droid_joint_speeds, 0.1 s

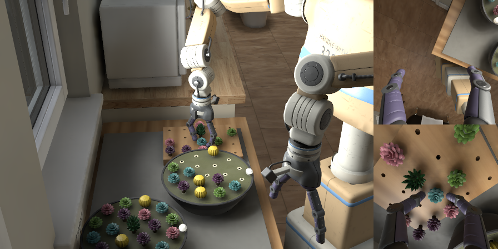R joints 78 62 -123 104 -48 -16 18, 276 -414 57, 1 0 -100, -34 94 0, 43, tips 0 -30 146, 0 30 147. L joints 118 24 -122 96 -67 23 -111, 419 232 299, 0 0 -100, 0 -100 0, 126, tips 0 75 146, 0 -74 147. Torso joints 632. Base. Camera 956 805 982, -39 -76 -53, -88 47 -2

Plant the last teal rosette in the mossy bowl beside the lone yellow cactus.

[0.00, 0.00, 0.00, 0.00, 0.00, 0.00, 0.00, 0.72, 0.000, 0.060, 0.000, 0.000, -0.052, 0.000, 0.00, 0.00, 0.00, 0.00, 0.00, 0.00, 0.00, 0.00, 0.000, 0.000, 0.000, 0.000, 0.000, 0.000, 0.000, 0.000, 0.000, 0.00]
